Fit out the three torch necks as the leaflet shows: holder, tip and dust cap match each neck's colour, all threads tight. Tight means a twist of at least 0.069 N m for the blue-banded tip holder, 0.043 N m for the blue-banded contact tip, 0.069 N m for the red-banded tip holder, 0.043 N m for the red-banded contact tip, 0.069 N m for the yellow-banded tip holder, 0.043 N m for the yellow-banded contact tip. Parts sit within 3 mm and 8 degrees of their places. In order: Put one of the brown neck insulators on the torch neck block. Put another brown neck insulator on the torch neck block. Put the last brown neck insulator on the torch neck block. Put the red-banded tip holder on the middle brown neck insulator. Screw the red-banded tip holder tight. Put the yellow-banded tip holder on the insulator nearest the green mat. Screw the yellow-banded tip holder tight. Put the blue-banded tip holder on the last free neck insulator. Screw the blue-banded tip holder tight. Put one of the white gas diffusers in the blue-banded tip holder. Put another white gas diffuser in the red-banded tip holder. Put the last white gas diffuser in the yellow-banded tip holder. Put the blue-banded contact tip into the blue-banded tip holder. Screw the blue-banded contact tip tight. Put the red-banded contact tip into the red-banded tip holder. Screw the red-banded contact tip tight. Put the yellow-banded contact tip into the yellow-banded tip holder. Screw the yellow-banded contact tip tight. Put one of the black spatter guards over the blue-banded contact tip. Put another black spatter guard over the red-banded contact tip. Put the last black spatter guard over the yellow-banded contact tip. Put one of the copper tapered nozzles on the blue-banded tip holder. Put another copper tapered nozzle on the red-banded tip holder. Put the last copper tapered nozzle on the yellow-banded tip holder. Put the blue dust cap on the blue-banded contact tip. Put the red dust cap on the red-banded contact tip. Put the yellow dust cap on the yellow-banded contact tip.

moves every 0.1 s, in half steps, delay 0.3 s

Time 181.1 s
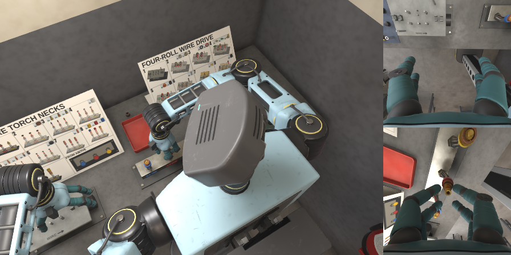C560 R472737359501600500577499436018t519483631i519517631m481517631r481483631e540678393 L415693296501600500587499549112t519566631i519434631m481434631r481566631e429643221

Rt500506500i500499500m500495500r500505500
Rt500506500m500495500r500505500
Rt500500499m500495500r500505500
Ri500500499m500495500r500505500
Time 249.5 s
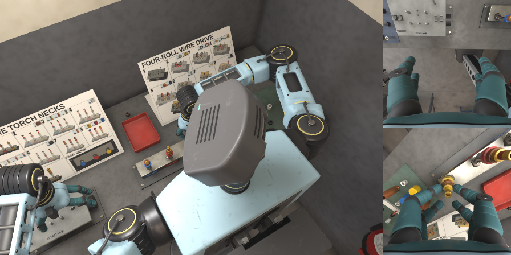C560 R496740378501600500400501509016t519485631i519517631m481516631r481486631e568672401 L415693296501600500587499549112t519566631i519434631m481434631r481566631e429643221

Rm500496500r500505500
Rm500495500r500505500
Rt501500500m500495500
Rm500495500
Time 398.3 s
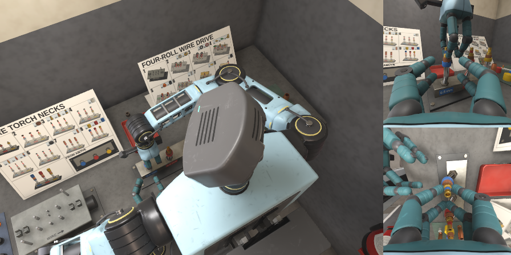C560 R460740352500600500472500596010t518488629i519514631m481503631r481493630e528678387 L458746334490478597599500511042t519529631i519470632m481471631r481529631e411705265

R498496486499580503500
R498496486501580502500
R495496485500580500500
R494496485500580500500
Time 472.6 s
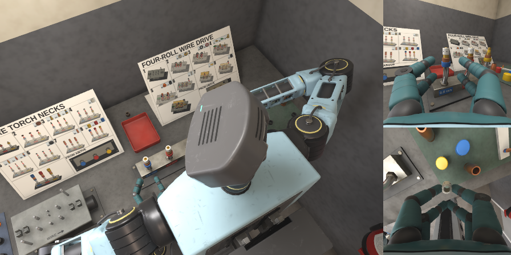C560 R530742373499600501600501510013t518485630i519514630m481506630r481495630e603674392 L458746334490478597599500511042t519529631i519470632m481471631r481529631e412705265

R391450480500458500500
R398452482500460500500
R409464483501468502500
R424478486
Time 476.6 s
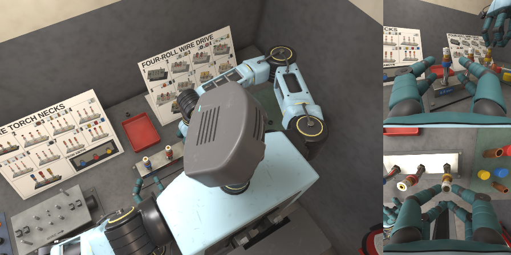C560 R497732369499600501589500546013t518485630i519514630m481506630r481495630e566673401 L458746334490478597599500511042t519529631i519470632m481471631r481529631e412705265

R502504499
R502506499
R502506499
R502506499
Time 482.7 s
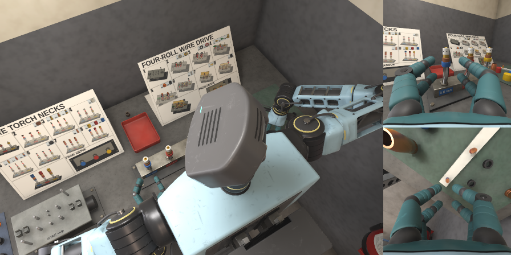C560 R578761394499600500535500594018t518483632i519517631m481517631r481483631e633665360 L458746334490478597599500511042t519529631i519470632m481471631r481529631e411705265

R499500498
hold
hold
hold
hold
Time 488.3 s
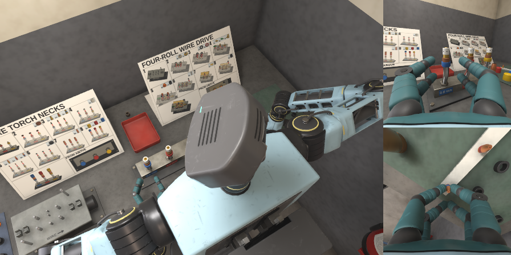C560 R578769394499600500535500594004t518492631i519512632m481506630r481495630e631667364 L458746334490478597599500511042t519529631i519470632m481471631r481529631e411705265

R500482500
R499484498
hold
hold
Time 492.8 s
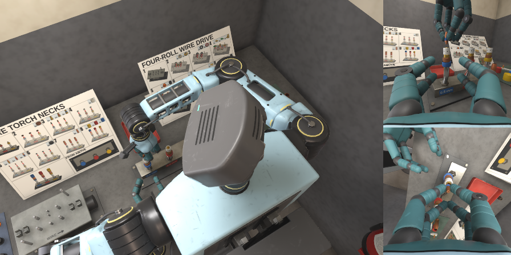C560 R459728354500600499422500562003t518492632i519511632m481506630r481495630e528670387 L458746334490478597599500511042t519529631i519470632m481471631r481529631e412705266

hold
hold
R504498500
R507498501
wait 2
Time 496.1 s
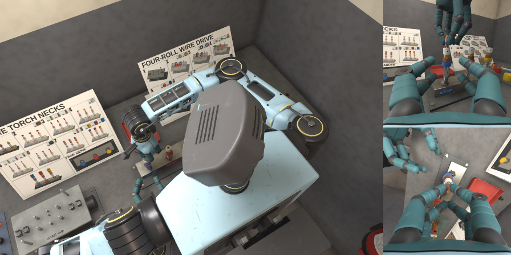C560 R459730354500600500422500562003t518492632i519512632m481506630r481495630e528670387 L458746334490478597599500511042t519529631i519470632m481471631r481529631e412705266

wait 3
R504498498500506500500
R505500496500522500500
R507500495500536500500
R508500492500546500500
R508502492500550500500
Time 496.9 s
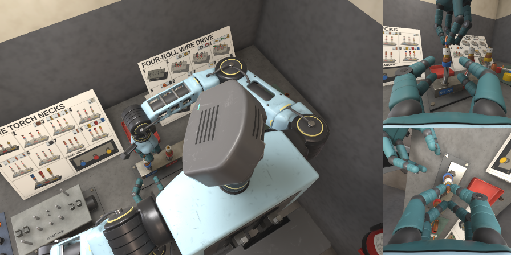C560 R459730354500600500424500565003t518492632i519512632m481506630r481495630e528670387 L458746334490478597599500511042t519529631i519470632m481471631r481529631e412705266

R508502492500550500500
R507502490501550502500
R507502490501550502500
R505500491500550500500
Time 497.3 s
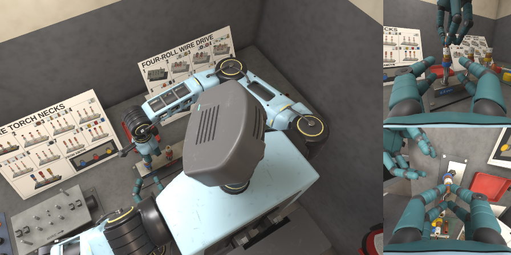C560 R460730353500600500441500581003t518492632i519512632m481506630r481495630e528671387 L458746334490478597599500511042t519529631i519470632m481471631r481529631e412705266

R505500491500550500500
R504500489500550500500
R504500489500550500500
R504500489500550500500
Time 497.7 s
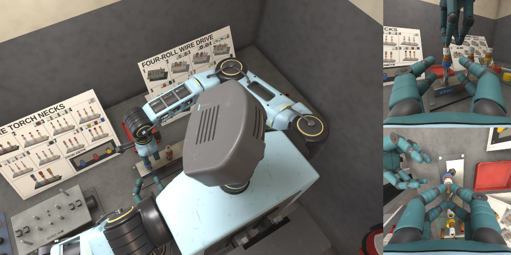C560 R460730352499600500466500594003t518492632i519512632m481506630r481495630e528671387 L458746334490478597599500511042t519529631i519470632m481471631r481529631e412705266

R502502490500550500500
R502500490500550500500
R502500490500550500500
R500500491500550500500
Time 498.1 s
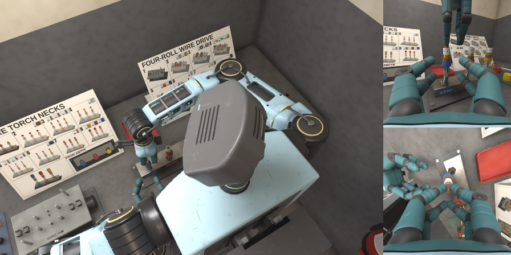C560 R460730351499600500493500600003t518492632i519512632m481506630r481495630e528672387 L458746334490478597599500511042t519529631i519470632m481471631r481529631e412705266

R500500491500550500500
R500500489500552500500
R498502490500552500500
R498500490500550500500
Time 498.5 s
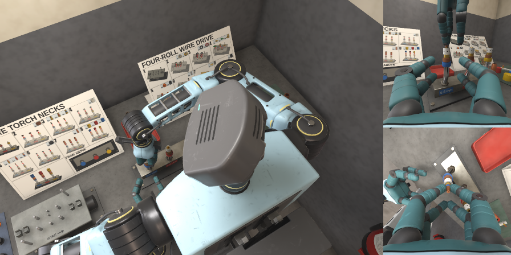C560 R460730349499600500521500598003t518492632i519512632m481506630r481495630e527672386 L458746334490478597599500511042t519529631i519470632m481471631r481529631e412705266

R499500492500550500500
R499500492500550500500
R497502493500550500500
R497500493500550500500
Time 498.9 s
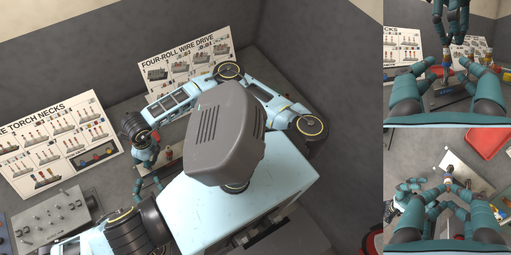C560 R459730348500600501551500586003t518492632i519512632m481506630r481495630e526673385 L458746334490478597599500511042t519529631i519470632m481471631r481529631e412705266

R497500493501550502500
R495500493501550502500
R495500493498550501500
R495500493498550501500
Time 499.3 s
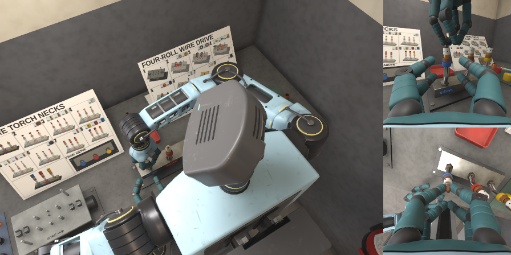C560 R459731347500600501571500571003t518492632i519512632m481506630r481495630e525673385 L458746334490478597599500511042t519529631i519470632m481471631r481529631e412705266

R494500496500550500500
R494500496500550500500
R494500496500550500500
R494500496500544500500
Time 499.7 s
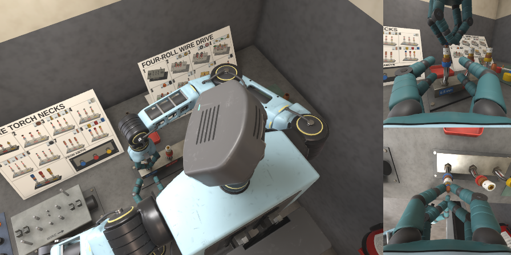C560 R457731347500600500589500545003t519492632i519512632m481506630r481495630e524674384 L458746334490478597599500511042t519529631i519470632m481471631r481529631e412705266

hold
hold
hold
hold
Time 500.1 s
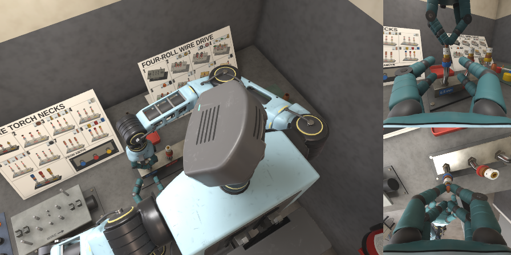C560 R456731346500600501597500523003t518492632i519512632m481506630r481495630e523674383 L458746334490478597599500511042t519529631i519470632m481471631r481529631e412705266

hold
R501500497499506503500
R499500498499522503500
R495500498501538502500
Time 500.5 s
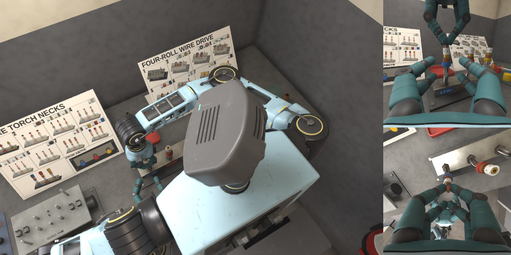C560 R456731346500600501598500520003t518492632i519512632m481506630r481495630e523674383 L458746334490478597599500511042t519529631i519470632m481471631r481529631e412705266

R493500499500548500500
R493500499500550500500
R494502501500552500500
R494500501500552500500
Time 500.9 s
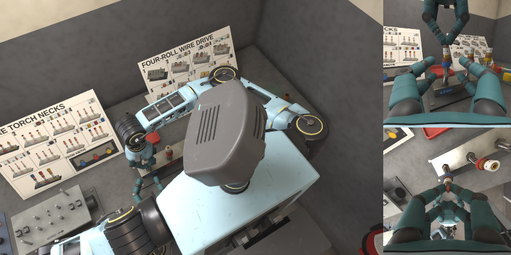C560 R455731346500600501600500500003t518492632i519512632m481506630r481495630e523674382 L458746334490478597599500511042t519529631i519470632m481471631r481529631e412705266

R494500501500552500500
R495500502501552502500
R495500502499552503500
R495500504499552503500
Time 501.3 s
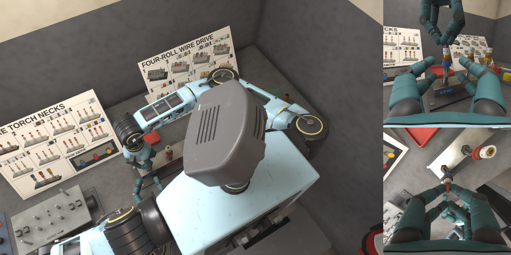C560 R454731347500600501596500471003t519492632i519512632m481506630r481495630e522675381 L458746334490478597599500511042t519529631i519470632m481471631r481529631e412705266

R495500504498552501500
R495500504500552500500
R495500504500552500500
R496500506500552500500t500509496i500481490
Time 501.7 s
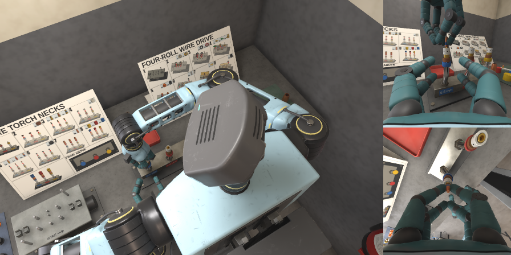C560 R453731347500600501585501448003t519492632i519512632m481506630r481495630e522675381 L458746334490478597599500511042t519529631i519470632m481471631r481529631e412705266

R496500506500552500500
R496502506500552500500
R498500505501552502500
R499500507501552502500
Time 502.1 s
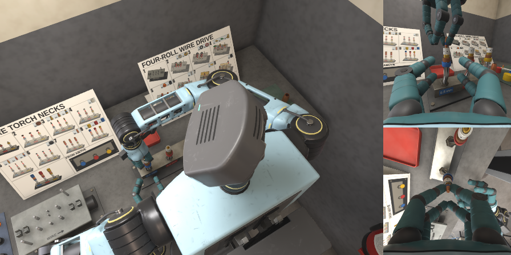C560 R452731349500600501564500423003t519492632i519511631m481506630r481495630e521676380 L458746334490478597599500511042t519529631i519470632m481471631r481529631e412705266

R499500507501552502500
R500500509500552500500
R500500509500554500500
R500502509500554500500
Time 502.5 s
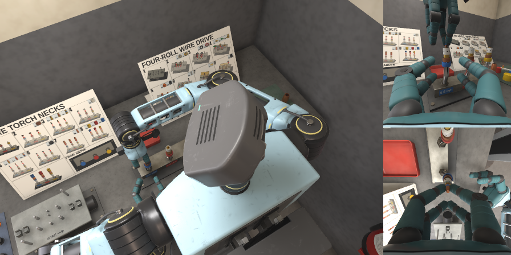C560 R451731350500600501542501409003t519492632i519511631m481506630r481495630e521676380 L458746334490478597599500511042t519529631i519470632m481471631r481529631e412705266

R501500508500552500500
R501500508501552502500
R503500507501552502500
R504500509501552502500
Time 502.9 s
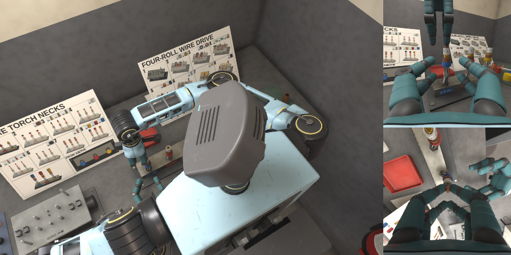C560 R451731351501600501510501400003t519492632i519511631m481506630r481495630e522677380 L458746334490478597599500511042t519529631i519470632m481471631r481529631e412705266

R504500509498552501500
R506502508498552501500
R506502508500552500500
R506500508500552500500
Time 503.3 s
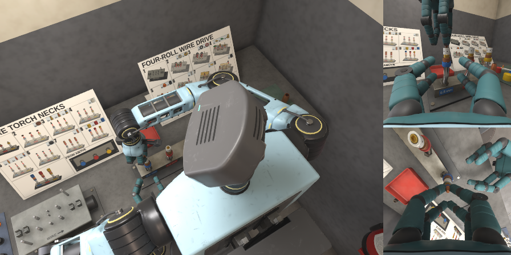C560 R451731352500600501484501401003t519492632i519511631m481506630r481495630e522678381 L458746334490478597599500511042t519529631i519470632m481471631r481529631e412705266

R508500508500552500500
R507500506500546500500
hold
hold
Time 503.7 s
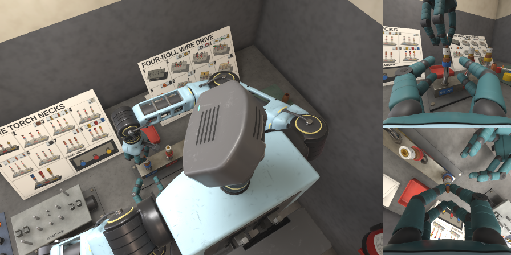C560 R452731353501600500456501410003t518491632i519511631m481506630r481495630e523679381 L458746334490478597599500511042t519529631i519470632m481471631r481529631e412705266

hold
hold
hold
R503500501501500502500t500506498i500490496m500493497r500507497
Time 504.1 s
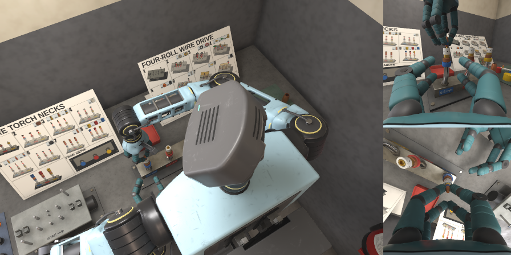C560 R452731354501600500445501416003t518491632i519511631m481506630r481495630e523679382 L458746334490478597599500511042t519529631i519470632m481471631r481529631e412705266

Rt500501500i500499500m500499500r500501500
Rt500498500i500502500m500502500r500498500
Rt500496500i500504500m500504500r500496500
R502500499500500500500t500491499i500508499m500508499r500490499
Ri500508499m500508500r500491500
Rt500495499i500504499
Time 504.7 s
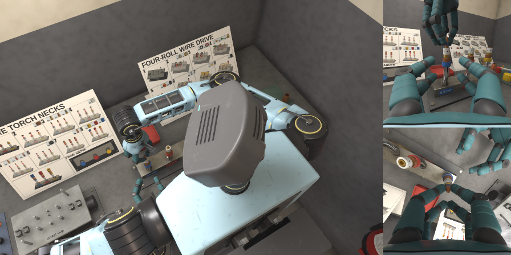C560 R452731354500600501445501417008t518490632i519514632m481508631r481493631e524679382 L458746334490478597599500511042t519529631i519470632m481471631r481529631e412705266

Rt500499500i500499500r500496501
Ri500497500
Rm500501500
Rr500499500
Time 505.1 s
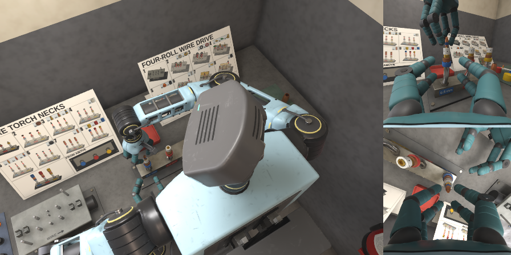C560 R452731354500600500445501417020t518483631i519519631m481516631r481484631e524679382 L458746334490478597599500511042t519529631i519470632m481471631r481529631e412705266

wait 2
R503500497500482500500
R499500494500462500500
R498500490500434500500
R496500486500412500500
R499500483500396500500
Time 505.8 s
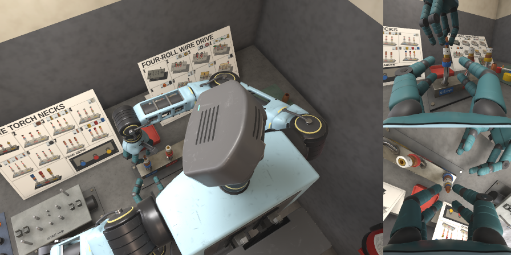C560 R452731354500600500451501413018t518483631i519517631m481517631r481483631e523679382 L458746334490478597599500511042t519529631i519470632m481471631r481529631e412705266

R500500480500388500500
R504500479500386500500
R505498481500386500500
R508498483500388500500
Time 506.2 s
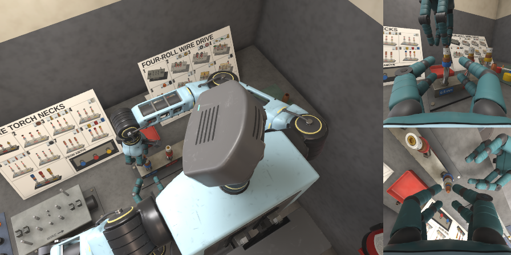C560 R451731351501600501502501400018t518483631i519517631m481517631r481483631e522677381 L458746334490478597599500511042t519529631i519470632m481471631r481529631e412705266

R511498484500388500500
R513498485500388500500
R514498487500386500500
R517500490500386500500
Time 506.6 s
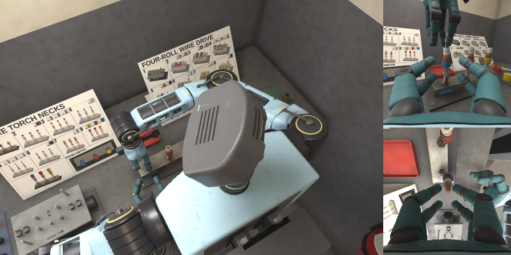C560 R452731349500600501561500420018t518483631i519517631m481517631r481483631e521675380 L458746334490478597599500511042t519529631i519470632m481471631r481529631e412705266

R520500491500386500500
R521500493500388500500
R520498496500388500500
R520498500500388500500
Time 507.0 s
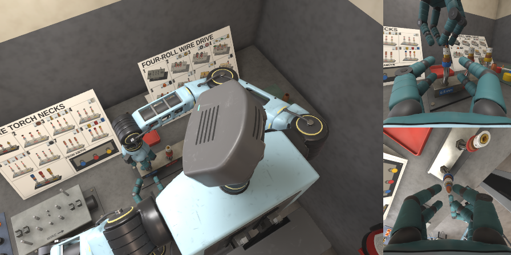C560 R454731347500600501596500472018t518483631i519517631m481517631r481483631e522674382 L458746334490478597599500511042t519529631i519470632m481471631r481529631e412705266

R521498502500386500500
R519500505500386500500
R520500506500386500500
R517500510500386500500
